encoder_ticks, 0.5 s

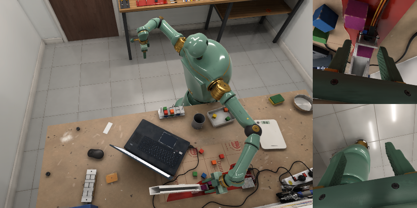R joints 138 88 -97 128 -126 136 8, 398 -391 912, 0 0 -100, -29 -96 0, 68. L joints 126 96 -113 68 141 -69 -37, 499 676 808, 59 -19 -78, 30 95 0, 46. Torso joints 140. Base. Camera 846 709 2036, -24 -47 -85, -89 45 0
3619,3050,950,3501,609,3597,2135,68,3484,3140,766,2819,3652,1259,1629,46,140,0,0,2048

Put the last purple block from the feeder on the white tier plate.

3619,3050,950,3501,609,3597,2135,68,3479,3132,759,2814,3657,1272,1621,6,140,0,0,2048
